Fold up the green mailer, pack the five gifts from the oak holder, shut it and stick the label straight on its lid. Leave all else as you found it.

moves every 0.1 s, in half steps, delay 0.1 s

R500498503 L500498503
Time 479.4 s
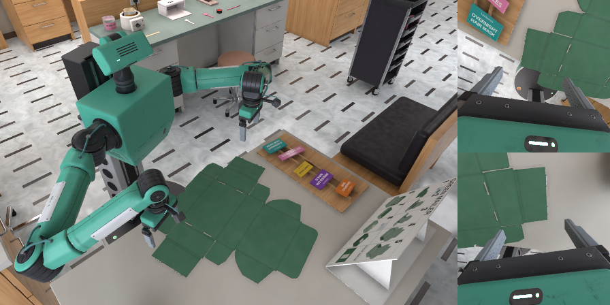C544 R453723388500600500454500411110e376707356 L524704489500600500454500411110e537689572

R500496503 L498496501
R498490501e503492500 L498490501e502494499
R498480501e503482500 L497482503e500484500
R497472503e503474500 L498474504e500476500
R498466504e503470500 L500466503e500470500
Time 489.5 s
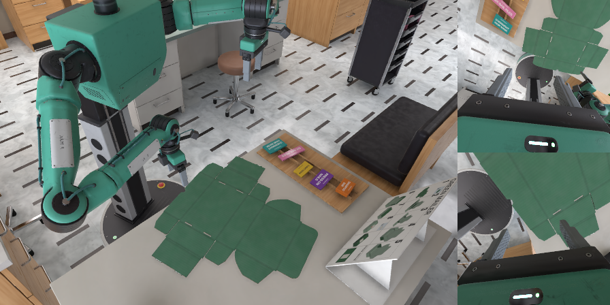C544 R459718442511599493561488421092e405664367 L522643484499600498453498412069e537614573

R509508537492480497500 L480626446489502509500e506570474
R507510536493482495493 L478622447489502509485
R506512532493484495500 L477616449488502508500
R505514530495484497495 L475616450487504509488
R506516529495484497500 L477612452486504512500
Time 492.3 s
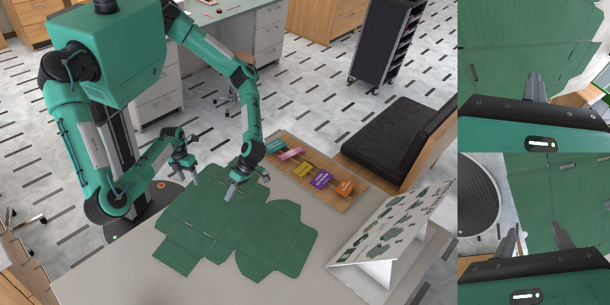C544 R465747461524596485582472450064e421680383 L502748439456581460458443430000e519680551

R497518500492500488500 L497514500
R499538498486500475500 L497528500
R505546496484500472500e494528518 L497532500
R512544492486500478500e500520516 L500526500
R515528493493500485500 L500520503
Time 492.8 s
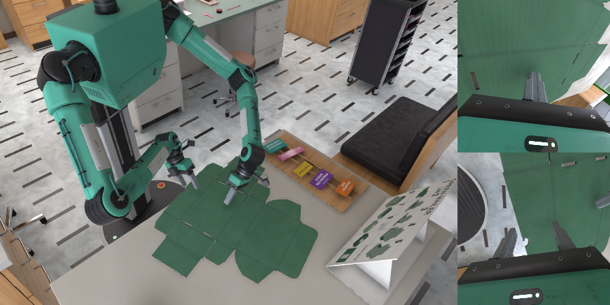C544 R466755460538589477576455454064e419684386 L502753438456581460458443430000e517683549

R513512491496500493500 L498512501
R509492492
R507478496499500498496
R504468499497500497500
R507460496496500493495 L497508503
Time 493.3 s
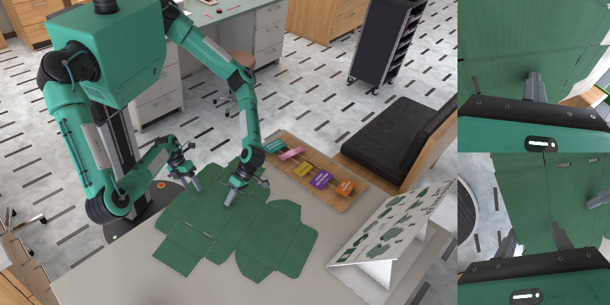C544 R469755458543586474574450455061e420685386 L502755438456580460458442430000e516684549

R512452495496500493500
R518450490
R527454485e517470486
R535458480501500502493
R540468479504500507500
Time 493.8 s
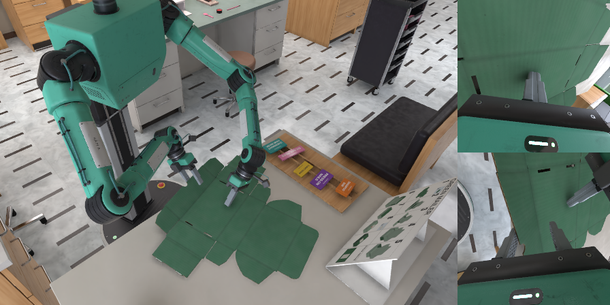C544 R472743456545585473573447456050e422681384 L503754438457580459458442430000e516684549

R537478479508500512495 L494508505
R537488479513500521500
R540494476515500527496
R540502476517500525500
R540510476515500524495
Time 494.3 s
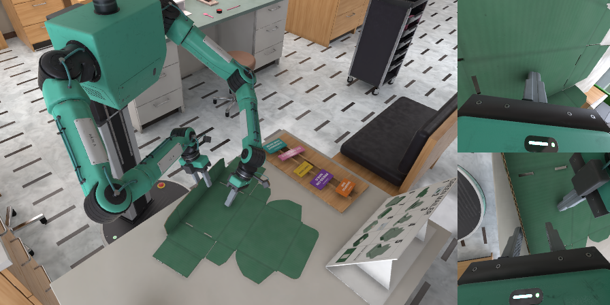C544 R482740450529594482581466452042e424672379 L503755438457580459458442430000e516684549

R536518477513500521500
R533522480510502515500
R525526483508500512500
R521526487505500509500
R512518492
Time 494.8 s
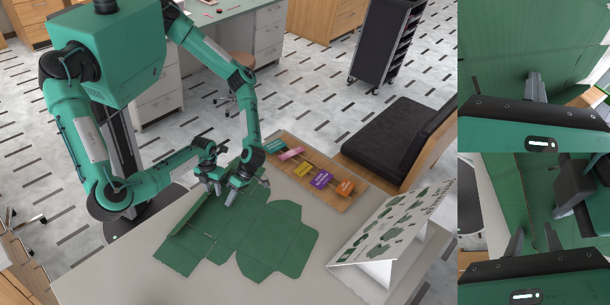C544 R490745445513599493585485449038e426669379 L503755438457580459458442430000e516684549

R506510498
R504510499
hold
hold
R500506500
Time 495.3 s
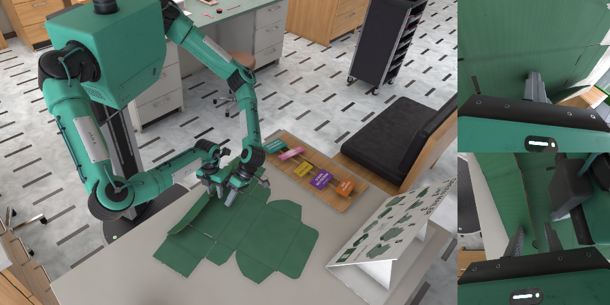C544 R491747444511599493585487449038e427670380 L503755438457580459458442430000e516684549

R491492505496500495500
R479476513495500491505e500490494
R467470520493500485500e493494492
R460470524489500481500
R455480528485500476500
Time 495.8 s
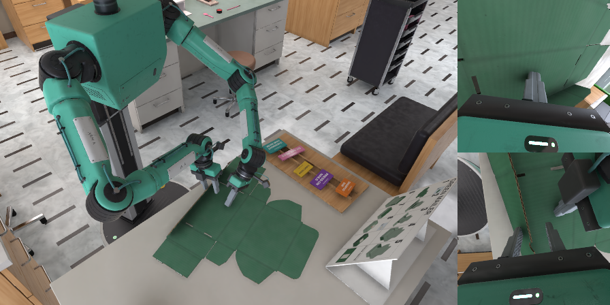C544 R486742447519598489584478450043e426669378 L503755438456580459458442430000e516684549

R455490528483500475500 L494504505
R457500527486500478500 L494494505
R460504524491504484500 L495482507503500500514
R463488519505520493500 L499466517510492496507e522472510
R461468510518540500500 L501452531518482493508
